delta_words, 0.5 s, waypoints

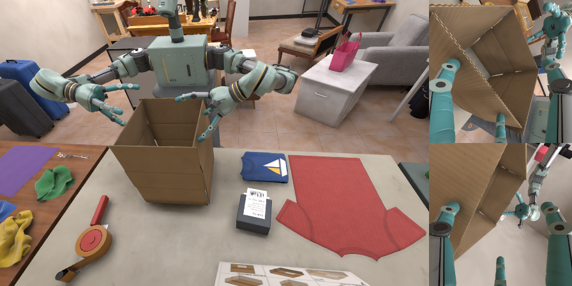R -317 352 533, 92 39 -7, 39 -92 -3, 142, tips 0 -83 146, 71 41 147, -71 41 147. L -89 390 515, -83 55 7, -55 -84 4, 142, tips 0 82 146, 71 -41 147, -71 -41 147. Base. Camera 1561, -5 71 70, 100 7 0

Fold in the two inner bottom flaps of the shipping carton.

R right 15 down 3 near 1 tipaway 0t500502501i500500500m500500500 L left 15 down 2 away 1 tipaway 0t500500500i500501499m500500500 B500500500
